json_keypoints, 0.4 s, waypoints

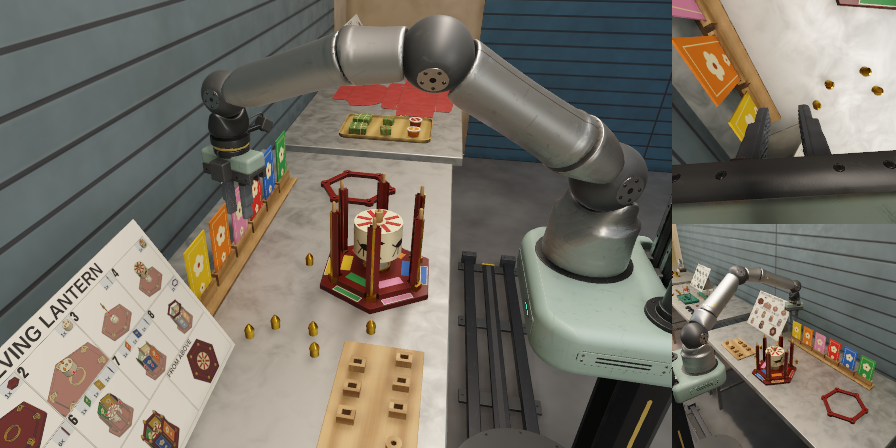R 677 54 1041, -1 -1 -100, -95 32 0, 28. Base. Camera 322 841 1514, 18 -84 -52, -98 -21 0
{"arm": {"points": [678.2, 55.3, 1161.3, 700.0, 46.7, 1041.2, 654.7, 62.3, 1041.4]}, "base": [0.0, 0.0, 0.000]}

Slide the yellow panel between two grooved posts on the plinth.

{"arm": {"points": [763.1, 97.8, 1134.7, 786.8, 98.0, 1014.7, 738.9, 97.7, 1014.8]}, "base": [0.0, -0.1, 0.000]}
